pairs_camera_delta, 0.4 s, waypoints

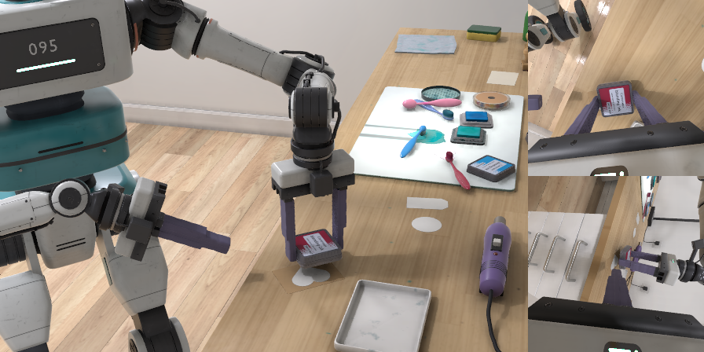R -70 114 1261, 93 31 19, 36 -84 -41, 0. L 87 121 1292, 5 88 47, 94 -20 27, 76. Camera 742, -5 -89 -46

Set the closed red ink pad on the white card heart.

R: position x=+0 y=+0 z=+0 grip=+1 | L: position x=-9 y=+35 z=-10 rotation rx=-0.6 ry=-0.7 rz=-0.7 grip=-4
